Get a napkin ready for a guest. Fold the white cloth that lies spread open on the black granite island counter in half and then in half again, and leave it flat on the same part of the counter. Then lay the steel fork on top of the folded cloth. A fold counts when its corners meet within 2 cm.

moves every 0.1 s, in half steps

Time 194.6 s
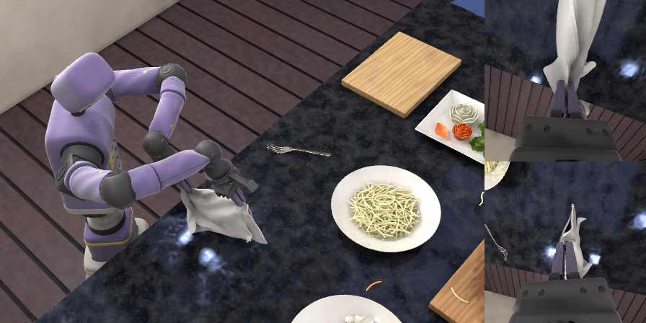C549 R479819491538592491449513415003e413767465 L444835515538592492449513415003e432785574

R493514504490500485500 L503548500490500485500
R494526505491500486500 L500548500491500486500e505524503
R494534505493500488500 L498548501491500489500e503522497
R491536505495500491500 L498548501494500492500
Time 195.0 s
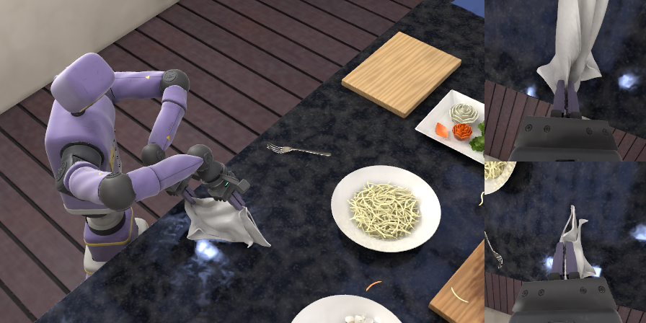C549 R478824491547587485450513414003e413768464 L445846514548587485451512414003e433790574

R493536504496500495500 L498544501
R495534504497500497500 L497540503499500498500
R495530504 L495536504499500498500
R494524505499500498500 L495526504
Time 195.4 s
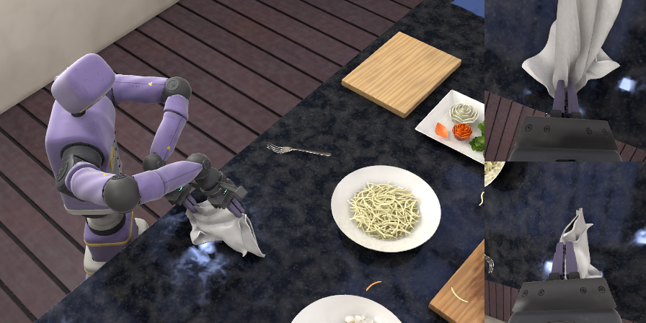C549 R478832492550585484451512414003e415770465 L445856514550585483451512414003e434796573

R494514502 L495514504499500498500
hold
hold
hold
